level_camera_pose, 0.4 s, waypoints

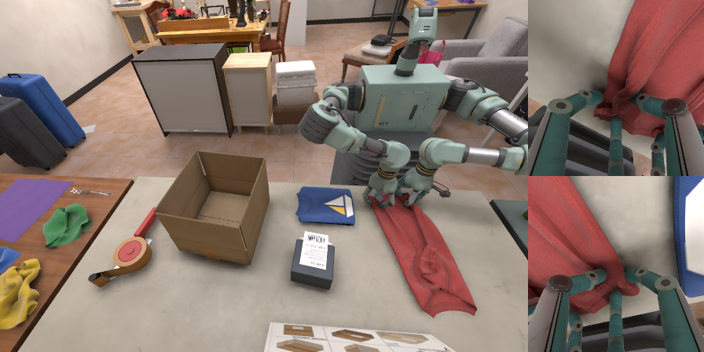R 383 744 571, 3 100 0, -54 2 84, 30, tips 0 -24 145, 20 11 146, -20 11 145. L 502 744 576, -4 100 0, -46 -2 -89, 42, tips 0 29 147, 25 -14 146, -25 -14 147. Base. Camera 1561, -5 71 70, 100 7 0
R596686393503600500446502584030t500500500i500500500m500500500 L625686394496600500454498411042t500500500i500500500m500500500 B500500500

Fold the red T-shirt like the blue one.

R596687391503600500446501584011t500507498i490495496m508496497 L625687392497600500454498411027t500491500i493503500m506504500 B500501500
